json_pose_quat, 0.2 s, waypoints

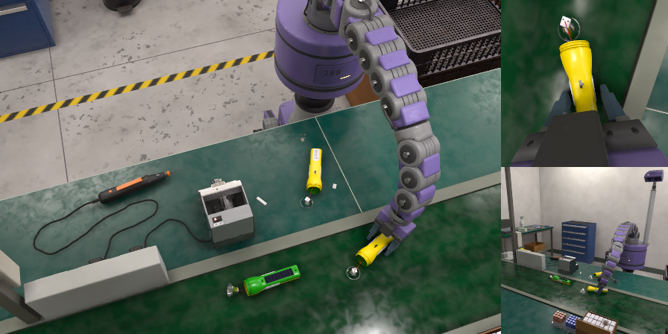R 739 -18 21, 16 -28 -95, -87 -50 0, 58. Base. Camera 1243 -492 1385, -52 9 -85, 20 98 -1
{"arm": {"position": [0.739, -0.018, 0.021], "rotation": [0.084, 0.853, -0.494, 0.143], "gripper": 0.058}, "base": [0.000, 0.000, 0.000]}

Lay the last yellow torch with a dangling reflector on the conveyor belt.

{"arm": {"position": [0.737, -0.015, 0.029]}}
